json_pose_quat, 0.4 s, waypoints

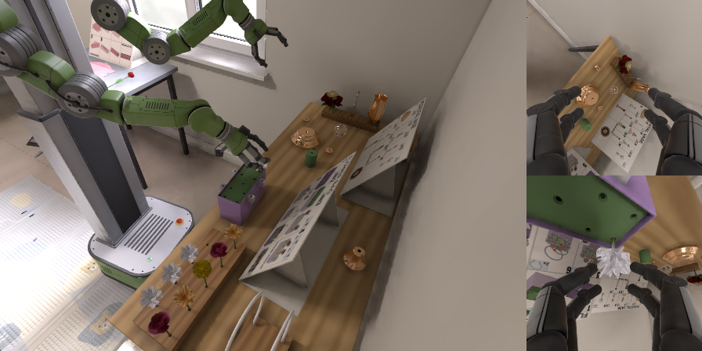R 641 111 915, 64 35 -69, -48 87 0, 45, tips 18 -30 147, 18 30 146, -18 28 146, -18 -28 146. L 511 538 1095, 53 41 -74, 58 46 67, 95, tips 18 56 147, 18 -55 147, -18 -55 147, -18 55 147. Base. Camera 909 -557 1535, -26 66 -70, 92 38 2
{"right": {"position": [0.641, 0.111, 0.915], "rotation": [0.384, -0.230, 0.889, 0.099], "gripper": 0.045, "thumb": [0.018, -0.030, 0.147], "index": [0.018, 0.030, 0.146], "middle": [-0.018, 0.028, 0.146], "ring": [-0.018, -0.028, 0.146]}, "left": {"position": [0.511, 0.538, 1.095], "rotation": [0.159, 0.406, 0.841, 0.321], "gripper": 0.095, "thumb": [0.018, 0.056, 0.147], "index": [0.018, -0.055, 0.147], "middle": [-0.018, -0.055, 0.147], "ring": [-0.018, 0.055, 0.147]}, "base": [0.000, 0.000, 0.000]}

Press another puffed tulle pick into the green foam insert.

{"right": {"position": [0.636, 0.083, 0.946], "gripper": 0.052, "thumb": [0.018, -0.033, 0.147], "index": [0.018, 0.034, 0.147], "middle": [-0.018, 0.034, 0.147], "ring": [-0.018, -0.034, 0.147]}, "left": {"rotation": [0.163, 0.405, 0.839, 0.324], "index": [0.018, -0.056, 0.147], "ring": [-0.018, 0.056, 0.147]}, "base": [0.000, 0.001, 0.000]}
